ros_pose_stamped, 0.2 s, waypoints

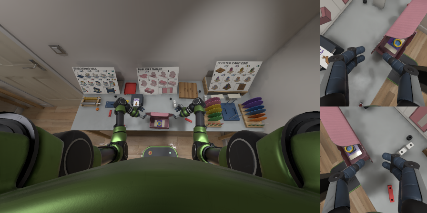R 454 -136 171, 29 51 -81, 86 -50 0, 39, tips 0 -29 145, 12 28 146, -12 27 147. L 455 143 170, 30 -51 -81, -87 -50 0, 40, tips 0 29 145, 12 -28 147, -12 -28 147. Base. Head 0 64. Camera 94 0 1048, 43 0 -90, 0 -100 0
right_pose: {position: {x: 0.4540, y: -0.1360, z: 0.1707}, orientation: {x: -0.825, y: -0.473, z: -0.267, w: 0.155}}
right_gripper: {position: 0.0394}
right_thumb: {thumb_x: 0.0000, thumb_y: -0.0289, thumb_z: 0.1452}
right_index: {index_x: 0.0115, index_y: 0.0279, index_z: 0.1464}
right_middle: {middle_x: -0.0115, middle_y: 0.0273, middle_z: 0.1467}
left_pose: {position: {x: 0.4551, y: 0.1430, z: 0.1698}, orientation: {x: 0.822, y: -0.477, z: 0.269, w: 0.155}}
left_gripper: {position: 0.0395}
left_thumb: {thumb_x: 0.0000, thumb_y: 0.0289, thumb_z: 0.1451}
left_index: {index_x: 0.0115, index_y: -0.0277, index_z: 0.1468}
left_middle: {middle_x: -0.0115, middle_y: -0.0277, middle_z: 0.1469}
base: {forward: 0.0000, left: 0.0000, turn_left: 0.000}
head: {pan: -0.001, tilt: 1.122}

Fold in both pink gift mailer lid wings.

right_pose: {position: {x: 0.4502, y: -0.1290, z: 0.1602}, orientation: {x: -0.831, y: -0.462, z: -0.272, w: 0.150}}
right_gripper: {position: 0.0398}
right_thumb: {thumb_x: 0.0000, thumb_y: -0.0291, thumb_z: 0.1453}
right_index: {index_x: 0.0115, index_y: 0.0281, index_z: 0.1464}
right_middle: {middle_x: -0.0115, middle_y: 0.0274, middle_z: 0.1467}
left_pose: {position: {x: 0.4569, y: 0.1369, z: 0.1592}, orientation: {x: 0.816, y: -0.488, z: 0.267, w: 0.158}}
left_gripper: {position: 0.0398}
left_thumb: {thumb_x: 0.0000, thumb_y: 0.0291, thumb_z: 0.1452}
left_index: {index_x: 0.0115, index_y: -0.0274, index_z: 0.1468}
left_middle: {middle_x: -0.0115, middle_y: -0.0278, middle_z: 0.1468}
head: {pan: 0.000, tilt: 1.122}
